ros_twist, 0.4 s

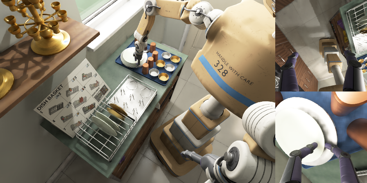R 127 -652 883, -1 -25 -97, 27 93 -25, 18, tips 0 -18 146, 0 17 147. L 440 172 1338, 0 0 -100, 0 -100 0, 126, tips 0 75 146, 0 -74 147. Base. Camera 614 93 1848, -30 -44 -85, -84 55 1

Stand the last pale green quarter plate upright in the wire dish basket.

right_twist: {linear: {x: 0.002, y: 0.008, z: -0.015}, angular: {x: 0.00, y: 0.00, z: 0.00}}
right_gripper: {position: 0.000}
right_thumb: {thumb_x: 0.000, thumb_y: 0.039, thumb_z: -0.017}
right_index: {index_x: 0.000, index_y: -0.054, index_z: -0.024}
left_twist: {linear: {x: -0.001, y: 0.001, z: 0.000}, angular: {x: 0.00, y: 0.00, z: 0.00}}
left_gripper: {position: 0.126}
left_thumb: {thumb_x: 0.000, thumb_y: 0.000, thumb_z: 0.000}
left_index: {index_x: 0.000, index_y: 0.000, index_z: 0.000}
cmd_vel: {linear: {x: 0.000, y: 0.000}, angular: {z: 0.000}}
